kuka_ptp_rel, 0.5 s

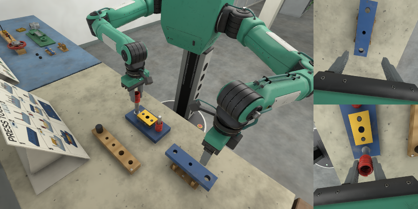R joints 83 9 -84 83 -98 94 -10, 592 61 127, 0 1 -100, 99 -10 0, 31. L joints 81 54 -71 80 82 -100 -72, 665 438 178, 1 0 -100, -100 10 -1, 80. Torso joints 681. Camera 997 453 631, -59 -41 -70, -61 79 6

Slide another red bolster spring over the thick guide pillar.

R: PTP_REL {A1 -0.92, A2 0.07, A3 -0.64, A4 -0.07, A5 -0.81, A6 -0.91, A7 -0.10}
R: GRIP(21.0)
